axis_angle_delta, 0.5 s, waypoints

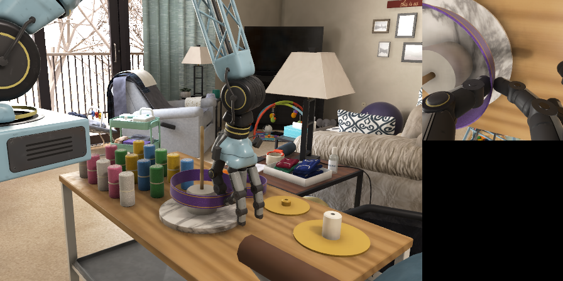R 529 -169 88, 4 20 -98, -17 -96 -21, 0, tips 0 -11 176, 30 95 176, 0 10 178, -30 94 176. Camera -226 -736 473, 75 61 -24, 64 -77 1

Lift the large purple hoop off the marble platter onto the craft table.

position: 0.0 0.0 3.3; gripper: 0.1; thumb: 0.0 0.6 -0.3; index: 0.0 0.0 0.0; middle: 0.0 -1.1 -0.5; ring: 0.0 0.0 0.0
